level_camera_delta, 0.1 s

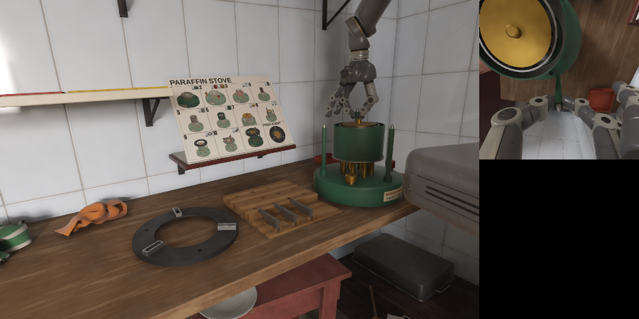R 412 104 955, 3 100 4, -60 -1 80, 7, tips 0 -17 175, 30 96 176, 0 13 177, -30 100 175. Base. Camera 355, -2 25 97, 100 6 0

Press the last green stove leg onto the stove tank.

R504500492500500500493t500519492i500500500m500471485r500500500 B500500500
